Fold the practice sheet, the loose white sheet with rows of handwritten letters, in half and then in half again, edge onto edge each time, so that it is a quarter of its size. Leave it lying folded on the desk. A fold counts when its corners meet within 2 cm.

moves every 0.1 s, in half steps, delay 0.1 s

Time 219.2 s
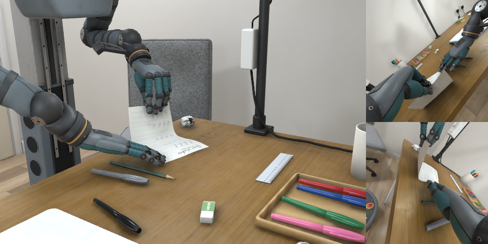C517 R462588441511599507588487545030t555604574i527645596m504654602r483644597l460623585e385504416 L477561485508595471445529578000t516459626i523448626m504448628r487453622l473451610e426524573

L509492487518498509500e545532464
L511494486518498509500e549530459
L512496488517498508500e549526459
L508498494511500504500
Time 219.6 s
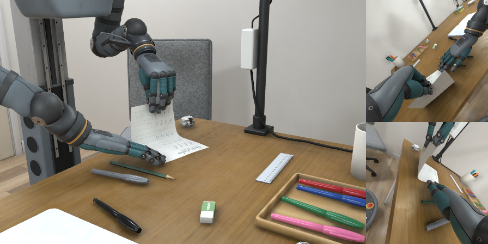C517 R462588441511599507588487545030t555604574i527645596m504654602r483644597l460623585e385504416 L480559482501599485442512581000t516459626i523448626m504448628r487453622l473451610e435531565

Rm500495504
hold
hold
Rm500496505
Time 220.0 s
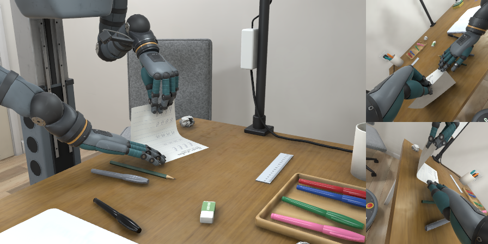C517 R462588441511599507588487545030t555604574i527645596m505653602r483644597l460623585e385504416 L481559481499600490442507581000t516459626i523448626m504448628r487453622l473451610e439533562

Rm500495506 L500500500501500502500
Rm500496506 L503500496506500504500e518508483
Rm500496505 L509500491510500507500
L512498488512502507500e540512463
